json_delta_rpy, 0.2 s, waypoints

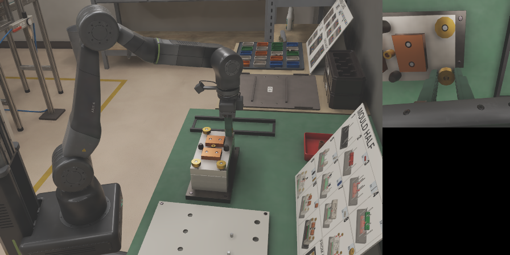R 556 33 98, 0 0 -100, 27 96 0, 26. Camera 349 -964 742, 7 85 -53, 99 -13 -7

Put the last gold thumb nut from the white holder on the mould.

{"arm": {"position": {"x": 0.3, "y": -0.4, "z": -2.3}, "rotation": {"roll": -0.1, "pitch": 0.1, "yaw": -29.3}, "grip": 0.00}}
